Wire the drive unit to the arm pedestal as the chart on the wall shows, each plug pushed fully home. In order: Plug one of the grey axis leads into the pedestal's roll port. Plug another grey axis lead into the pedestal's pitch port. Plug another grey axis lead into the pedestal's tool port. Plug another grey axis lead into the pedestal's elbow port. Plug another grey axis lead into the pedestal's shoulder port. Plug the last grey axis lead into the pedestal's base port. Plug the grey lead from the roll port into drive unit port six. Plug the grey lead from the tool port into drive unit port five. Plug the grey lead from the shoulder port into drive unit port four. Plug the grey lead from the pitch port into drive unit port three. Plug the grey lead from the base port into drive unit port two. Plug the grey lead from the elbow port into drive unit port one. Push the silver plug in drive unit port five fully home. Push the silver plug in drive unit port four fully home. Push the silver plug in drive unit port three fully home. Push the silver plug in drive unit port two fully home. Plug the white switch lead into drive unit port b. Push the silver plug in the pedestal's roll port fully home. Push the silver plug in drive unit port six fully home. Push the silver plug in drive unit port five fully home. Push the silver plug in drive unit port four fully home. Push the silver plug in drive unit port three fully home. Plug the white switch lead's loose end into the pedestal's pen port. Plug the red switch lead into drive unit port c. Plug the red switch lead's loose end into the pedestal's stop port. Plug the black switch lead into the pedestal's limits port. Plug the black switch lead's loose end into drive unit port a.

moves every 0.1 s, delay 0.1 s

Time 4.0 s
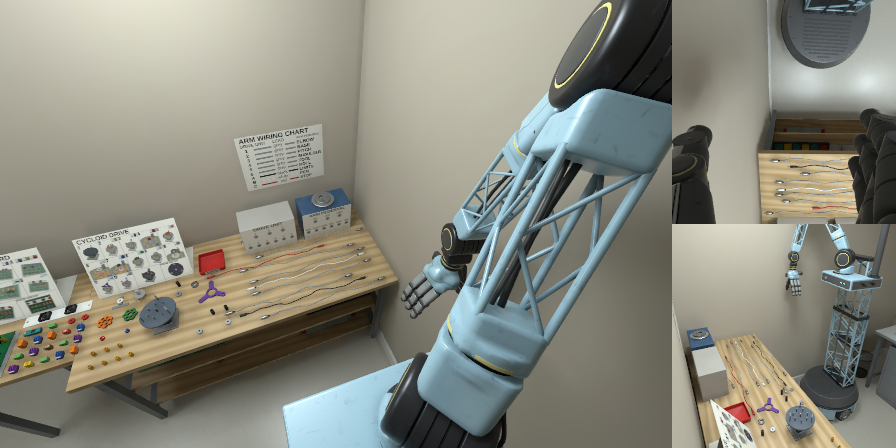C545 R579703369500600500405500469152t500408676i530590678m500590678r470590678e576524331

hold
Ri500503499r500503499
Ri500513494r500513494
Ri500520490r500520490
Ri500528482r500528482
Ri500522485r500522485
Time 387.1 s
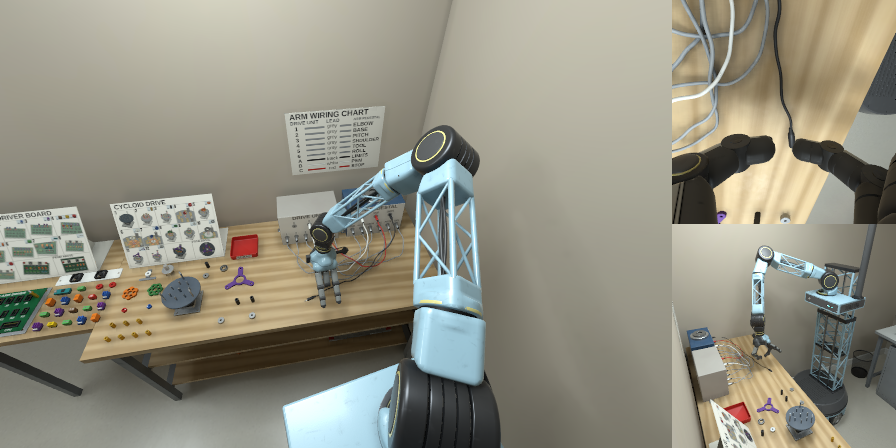C545 R484749414493599491535494406016t500479658i530623658m500519660r470625656e562592392

R487533489
R490529492500498500500e487520507
R493523494e490519506
R496514496
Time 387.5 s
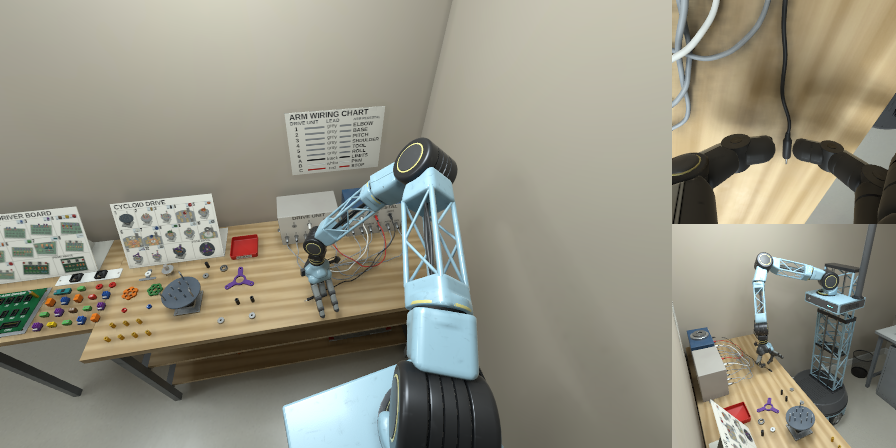C545 R479762410495599491544494410016t500479658i530623658m500519660r470625656e554601396

R498506498
hold
hold
hold
R502507497
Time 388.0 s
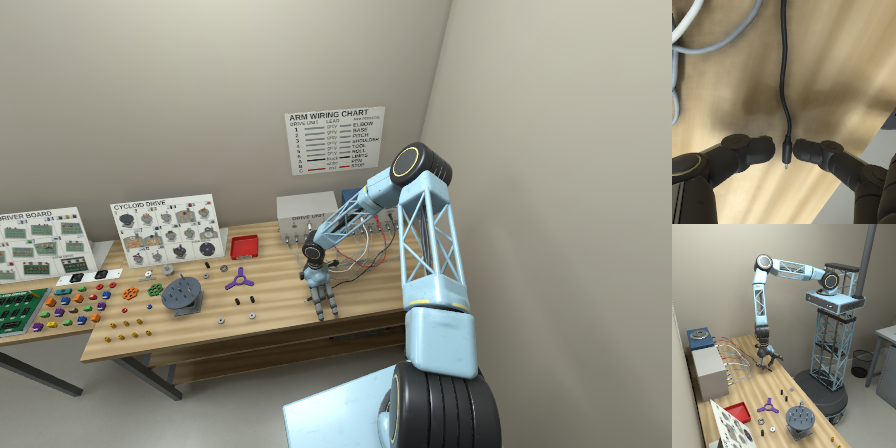C545 R478765409495599491544494410016t500479658i530623658m500519660r470625656e552605397

R503513494
R501516494
R497512497
R497506498501499500500
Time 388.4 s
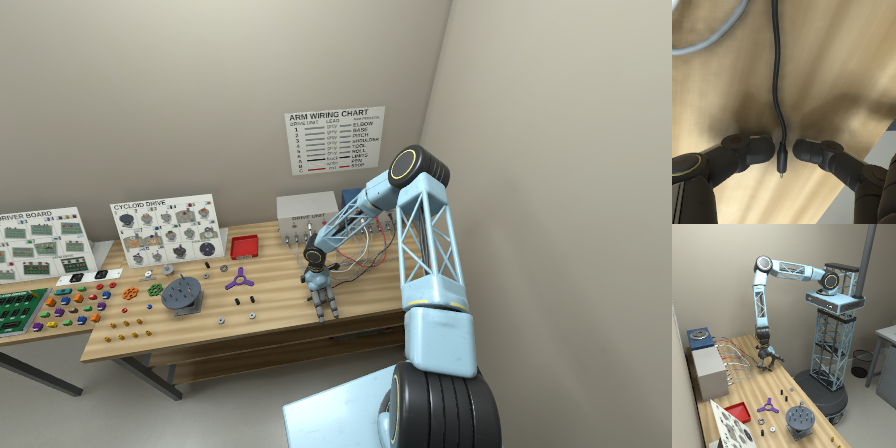C546 R478770407495599491544494410016t500479658i530623658m500519660r470625656e550608398

R499502499
R500501499500500500500
R500501500
Rt500499501
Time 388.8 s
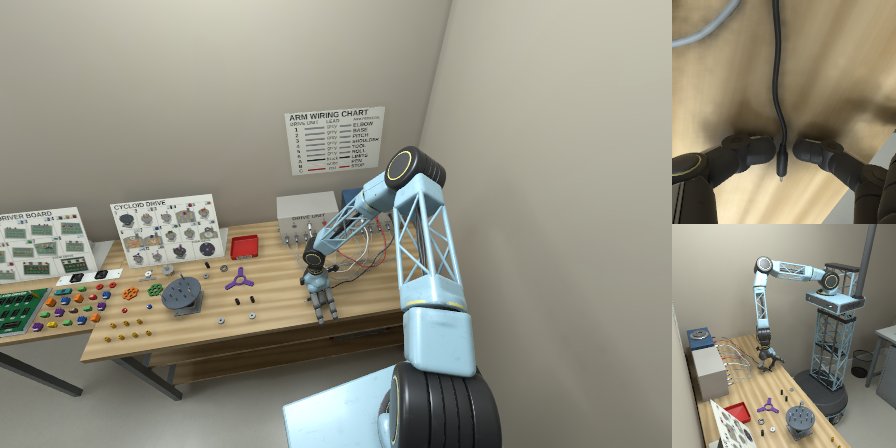C545 R478771407495599491544495411016t500480657i530623658m500519660r470625656e549608398

Rt500502501m500496500
Rt500504501m500495500
Rm500495500
Rt500504501m500495500
Rt500503501m500495500
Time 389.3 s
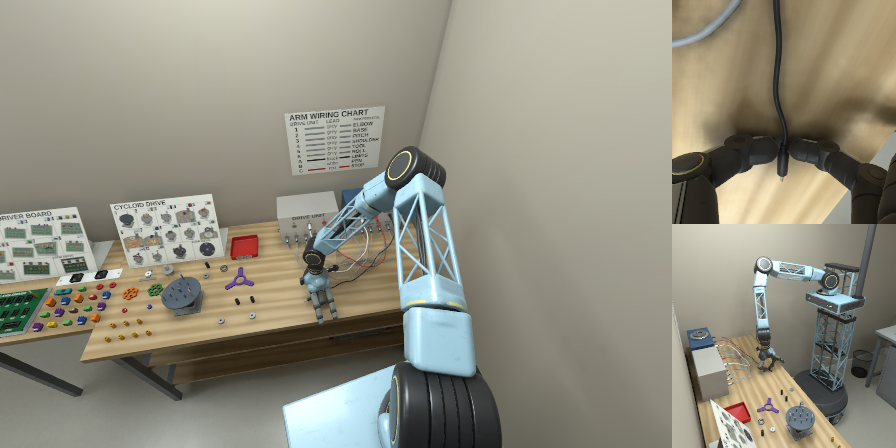C545 R478771407495599491544495411009t500483657i530623658m500515660r470625656e549608398

Rt500503501m500495500
Rt500503500m500495500
Rt500501498i500501499m500495497r500499501
Rt500503498i500499500m500494496r500497503
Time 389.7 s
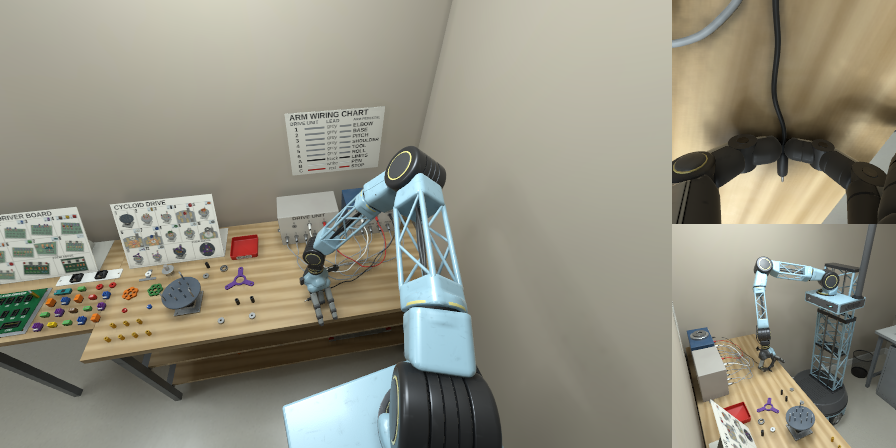C545 R478771407495599491544495411002t500485658i530623658m500510661r470625656e549608398

Ri500498501m500494497r500496504
Ri500499501r500495505
Rr500495504
Rr500498502
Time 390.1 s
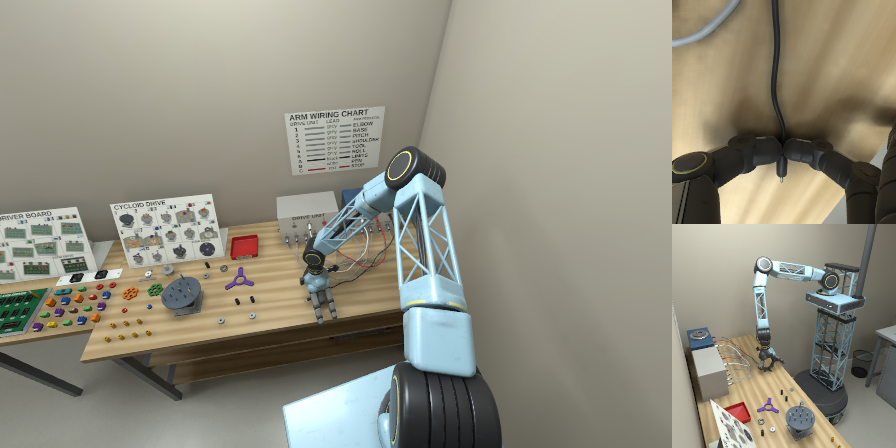C545 R478771407495599491544495411001t500485657i530618663m500509660r470622660e549608398

hold
R500499500r500499500
R500497500r500501499
R500493500
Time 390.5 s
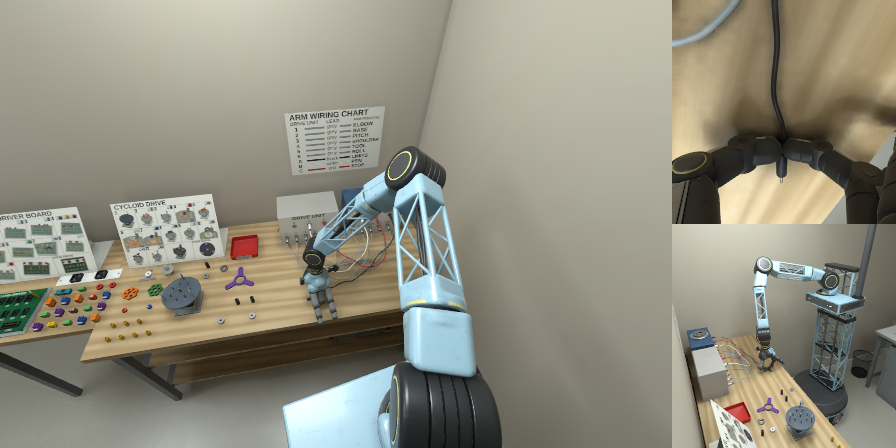C545 R478771407495599491544495411000t500485657i530621660m500509660r470619662e549608398

R501490500i500499500r500499501
R501487500i500499501
R500485500i500499501r500496503
R500487500i500495503
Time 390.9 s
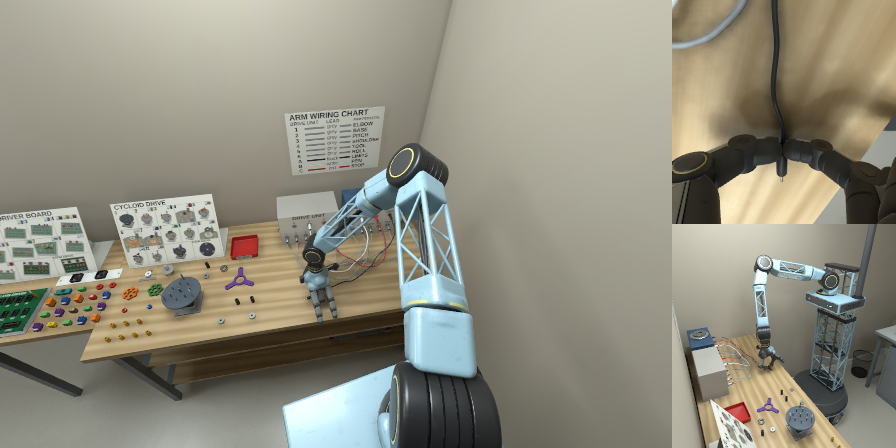C545 R478766407495599491544495411000t500485657i530620661m500509660r470618663e550603397

R500492500i500498502r500498502
Ri500499501r500497502e503502500
Ri500497502r500498501
Ri500499500r500501499
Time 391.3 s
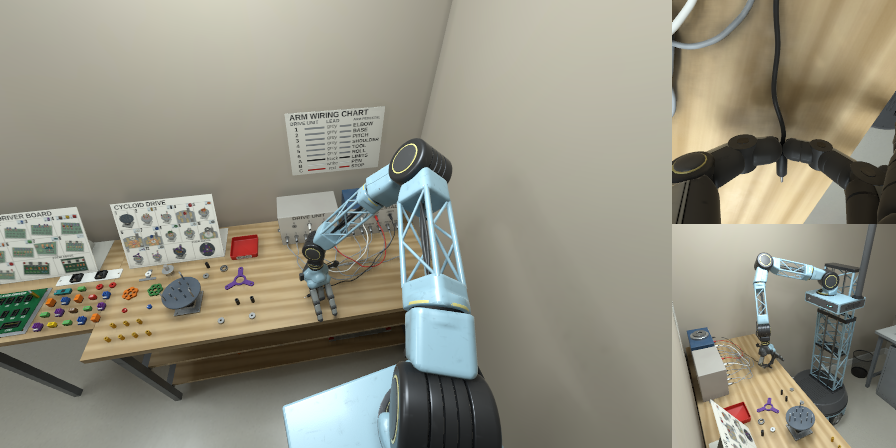C545 R478764407495599491544495411000t500485657i530619662m500509660r470616665e551602397

R500498500i500501499r500499500
R499490501500505500500i500498501
R498481503501510500500
R498476504502515499500
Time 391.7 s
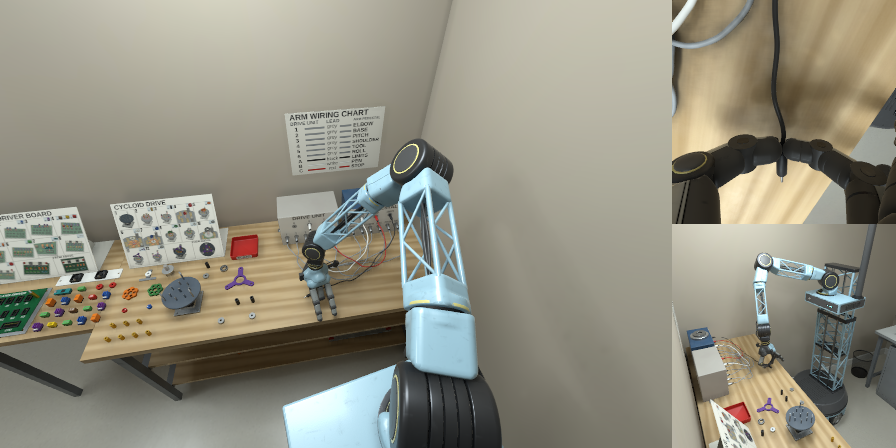C546 R478761407494599492540495409000t500485657i530616664m500509660r470613666e551599396

R498476504502518499500i500499501r500501499
R497476504501519499500i500501499r500502499
R497477504501519499500i500502499e495477492
R497477506501520499500r500502499e493477492
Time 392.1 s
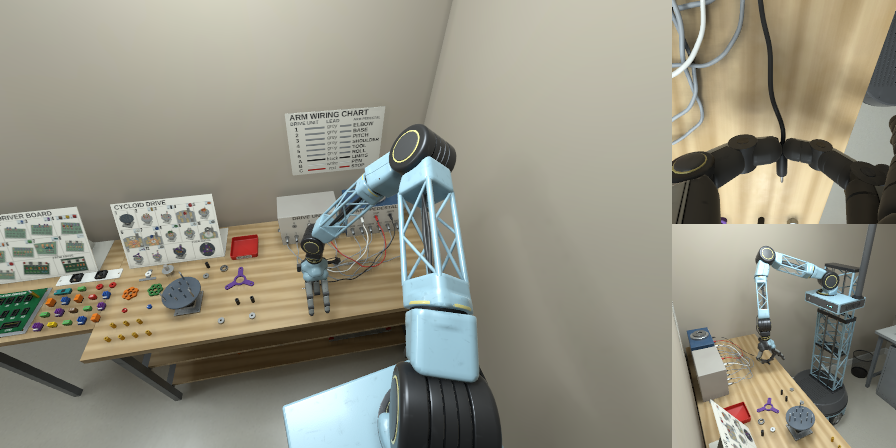C545 R477753409494600495520496402000t500485657i530614666m500509660r470613665e549590394

R496478508502520499500i500502499r500502499e491478492
R494480510502520499500i500501499
R493482511502520499500r500501499
R492485515501519499500
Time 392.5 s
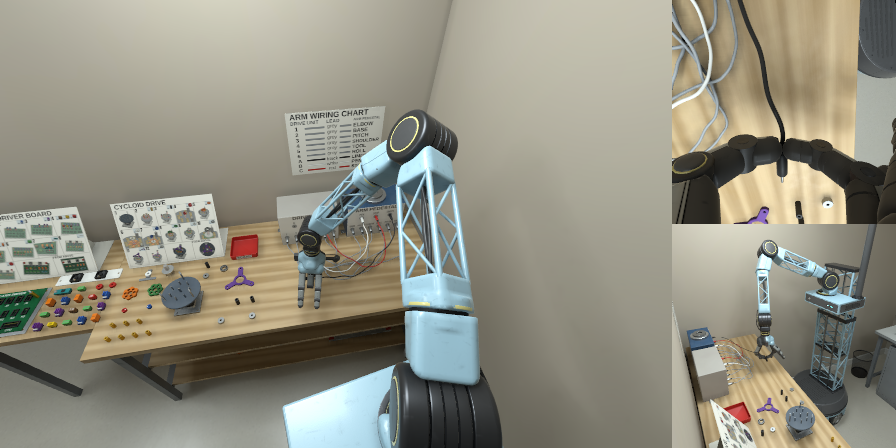C545 R475743413494600500488499401000t500486657i530616664m500509660r470617664e544579390

R491487517501519499500
R490491519502520499500
R488493519502520499500
R488495520502520499500
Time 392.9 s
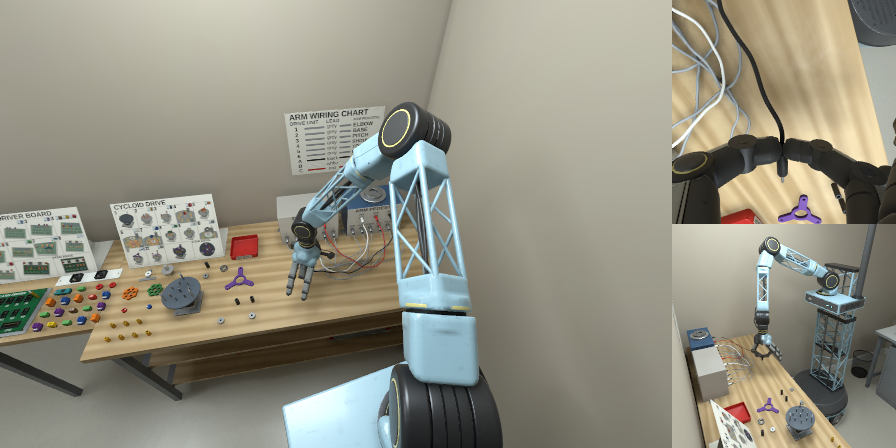C546 R471738420496600503460501408000t500486657i530616664m500509660r470616663e537576388

R489497520502519499500e482501500
R489498521502519499500e482502500
R488499520502520499500e481504501
R488500521502520498500
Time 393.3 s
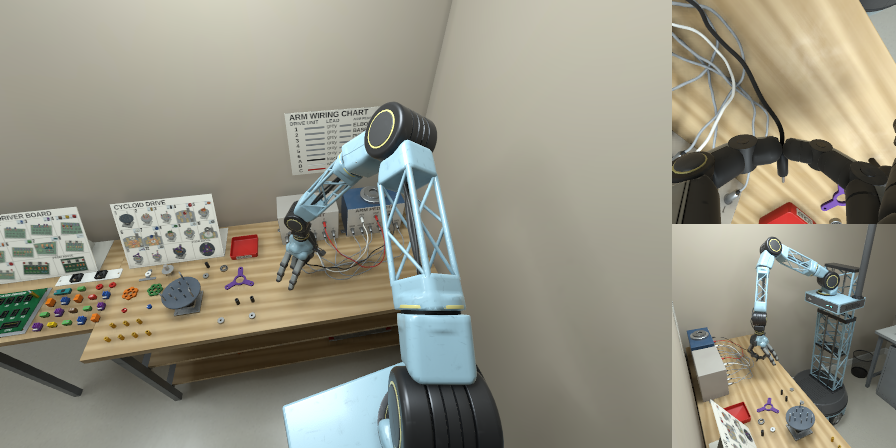C545 R467737427498600506439504420000t500486657i530616664m500509660r470616663e532577388

R489500521502520498500
R489500521502520499500
R490500521503520499500
R489501521503519499500
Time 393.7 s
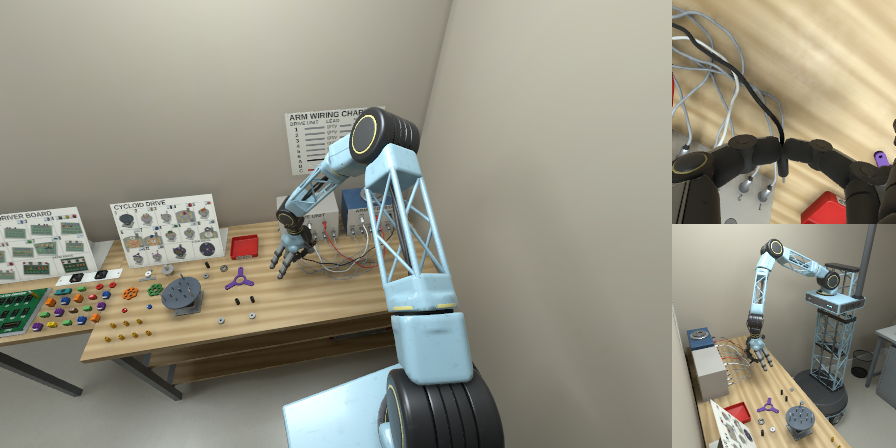C545 R463737436503600508419507441000t500486657i530616664m500509660r470616663e524579389

R489502521502519499500
R491503522502520499500
R492503523502519499500
R492506527502516499500
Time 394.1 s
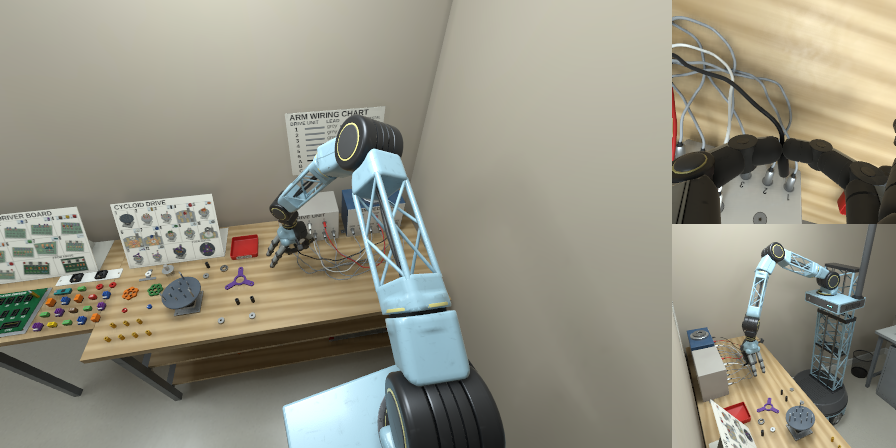C546 R458738446507599509405509470000t500486657i530616664m500509660r470616663e514584389

R491509531502511500500e490526507
R493510535501506500500e495530509
R495508535e497530509
R495504529e497523506
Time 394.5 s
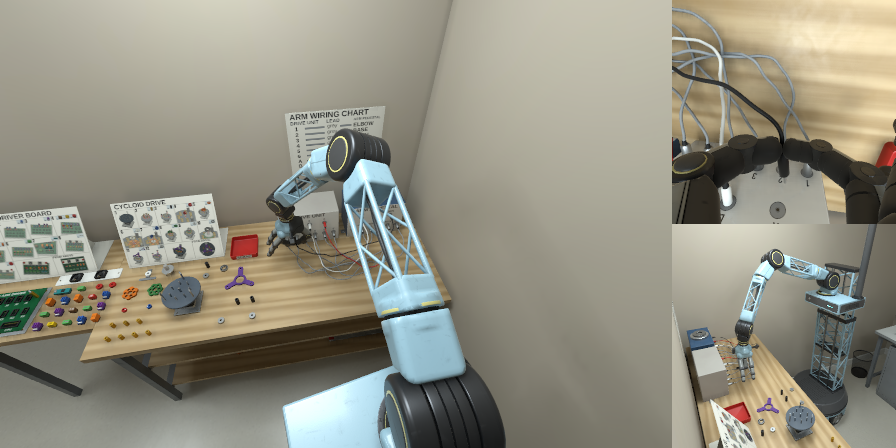C546 R455741459509599509402510483000t500486657i530616664m500509660r470616663e511596393

R496502520501500500500e498517504
R498500511e498507501
hold
Ri500499501r500499501
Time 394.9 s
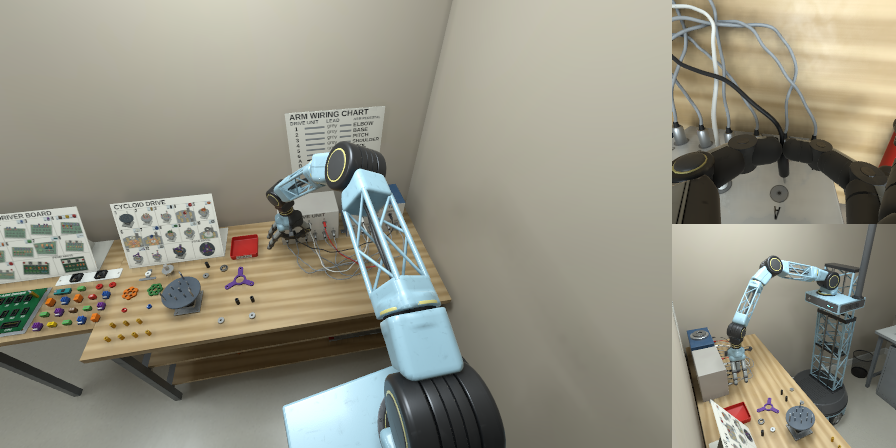C546 R454742466509599510402511484000t500486657i530616664m500509660r470616663e511601394

Ri500498502r500498502
R500500500r500497502
R500499502500502500500i500498502
R501497504499505500500i500499500
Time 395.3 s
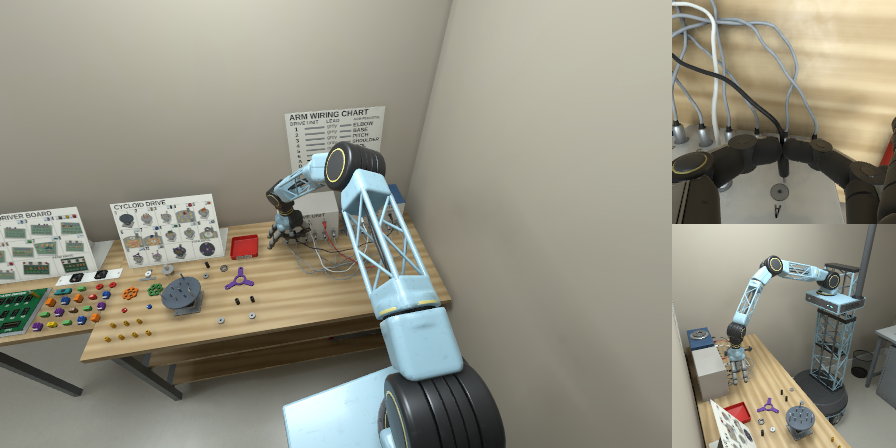C545 R454742466509599510402511484000t500486657i530615665m500509660r470615665e511600394

R501496505498506500500i500501499
Ri500503498
hold
hold
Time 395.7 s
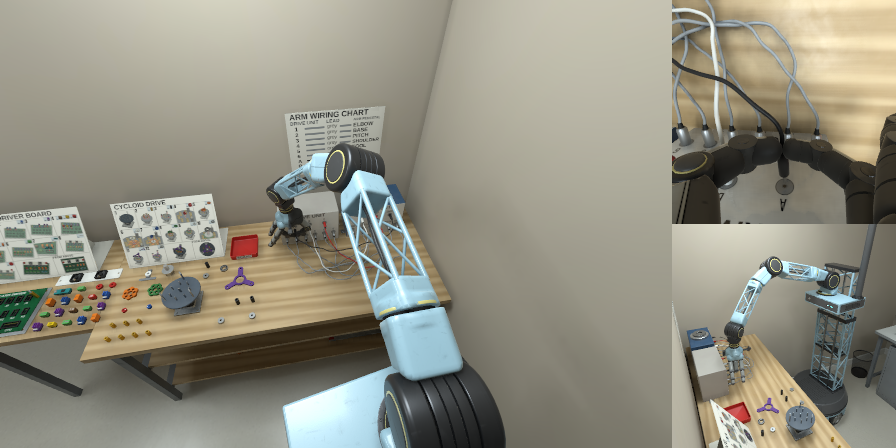C546 R454741468510599508401510489000t500486657i530612667m500509660r470613666e510602394

hold
hold
R500499502
R500499504
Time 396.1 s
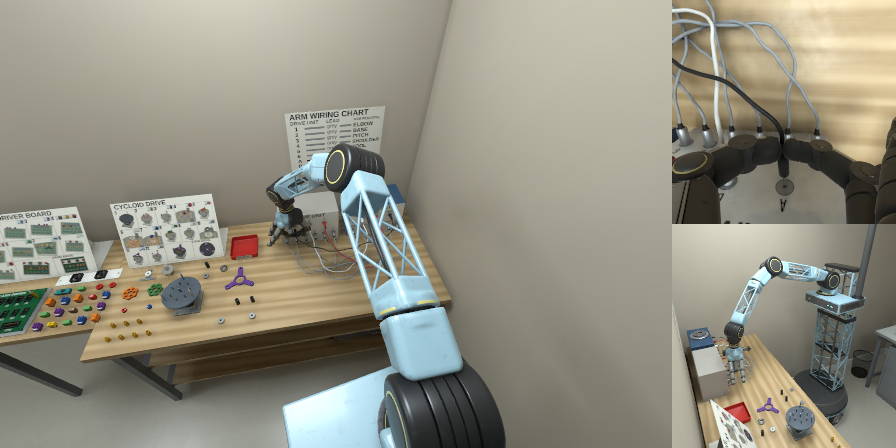C545 R454741468510599508401510489000t500486657i530616665m500509660r470613666e510602394

R500500506
R499501506500499500500
R499500506
R499499505
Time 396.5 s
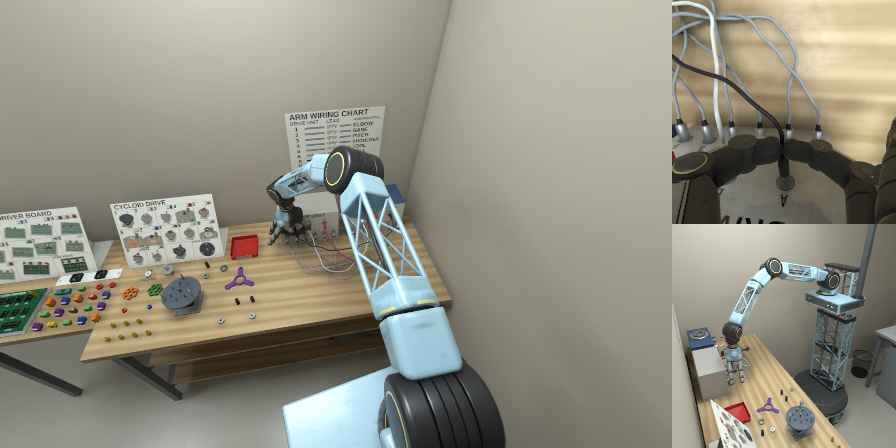C545 R454741470510599508401510489000t500486657i530616665m500509660r470613666e510604394

hold
hold
Ri500503497r500501500
Rr500502499
